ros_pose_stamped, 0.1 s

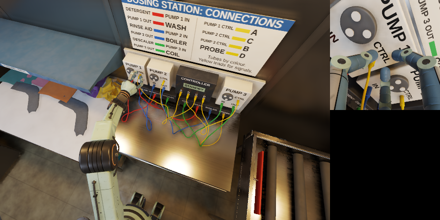R 722 276 1182, 99 5 -10, 10 -84 53, 27, tips 0 -21 147, 18 10 147, -19 11 147. Base. Camera 199 -141 1909, 44 20 -88, 38 -93 -2
pose: {position: {x: 0.7220, y: 0.2755, z: 1.1819}, orientation: {x: 0.707, y: 0.225, z: 0.648, w: 0.170}}
gripper: {position: 0.0267}
thumb: {thumb_x: 0.0000, thumb_y: -0.0213, thumb_z: 0.1469}
index: {index_x: 0.0181, index_y: 0.0103, index_z: 0.1469}
middle: {middle_x: -0.0187, middle_y: 0.0113, middle_z: 0.1468}
base: {forward: 0.0000, left: 0.0000, turn_left: 0.000}

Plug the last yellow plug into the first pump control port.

pose: {position: {x: 0.6961, y: 0.2712, z: 1.2058}, orientation: {x: 0.708, y: 0.225, z: 0.648, w: 0.171}}
gripper: {position: 0.0276}
thumb: {thumb_x: 0.0000, thumb_y: -0.0215, thumb_z: 0.1469}
index: {index_x: 0.0186, index_y: 0.0105, index_z: 0.1470}
middle: {middle_x: -0.0188, middle_y: 0.0114, middle_z: 0.1465}
base: {forward: 0.0001, left: 0.0000, turn_left: 0.000}
